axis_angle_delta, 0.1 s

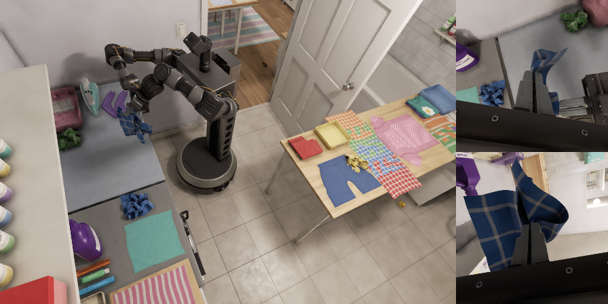R 530 94 1184, 42 91 -7, -91 42 0, 2. L 576 98 1284, 64 -26 -72, -63 -71 -30, 2. Base. Camera 796 997 2238, -41 -39 -83, -78 62 9

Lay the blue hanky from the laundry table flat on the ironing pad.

right position: 0.0 0.0 0.0; rotation: 0.09 -0.97 0.21 0.1; gripper: 0.3
left position: 0.0 0.0 0.0; gripper: 0.3
base: 0.0 0.0 0.0
